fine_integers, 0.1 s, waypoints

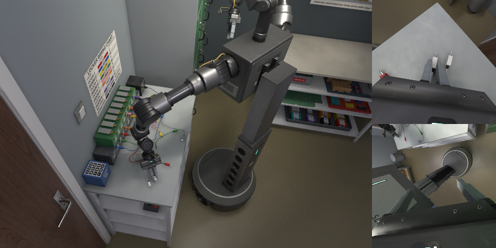R 317 -140 480, -34 43 -83, 59 -59 -55, 110. L 82 664 26, -52 16 -84, 30 96 0, 11. Base. Camera -506 1051 1348, 44 -46 -77, -68 -73 5
31724,-13995,47975,-23841,-9581,2196,11000,8207,66395,2625,-3842,-25431,-1183,1078,0,0,0

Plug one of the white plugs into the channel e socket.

31746,-13955,47964,-23839,-9582,2188,11000,11156,65553,6310,629,-25607,116,0,-9,16,-4
